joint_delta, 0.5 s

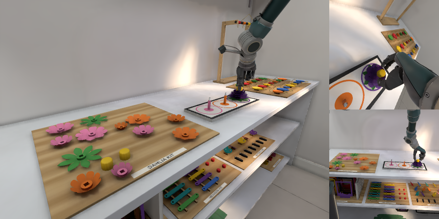R joints 20 93 -77 81 40 -34 117, 266 -700 78, -1 0 -100, 18 -98 0, 38, tips 15 20 124, 24 73 125, 6 73 125, -10 40 66, -21 39 59. Torso joints 813. Base. Camera 100 158 261, 54 -77 -35, -82 -57 -2

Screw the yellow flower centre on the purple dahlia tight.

R485516464486329650530501t500500500i500500500m500500500r500500500l500500500 B500500500
